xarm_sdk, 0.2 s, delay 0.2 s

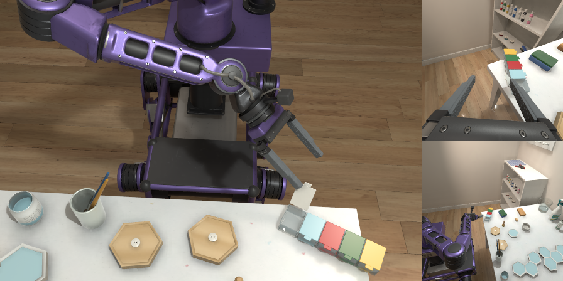R 406 233 81, 43 70 -58, 85 -53 0, 80. Camera 868 63 763, -61 -3 -80, -6 100 0
arm.set_servo_cartesian([405.5, 232.8, 80.9, -179.6, -54.8, 57.8])
arm.set_gripper_position(850)

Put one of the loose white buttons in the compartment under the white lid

arm.set_servo_cartesian([423.8, 199.0, 109.6, -179.5, -54.1, 52.3])
arm.set_gripper_position(673)
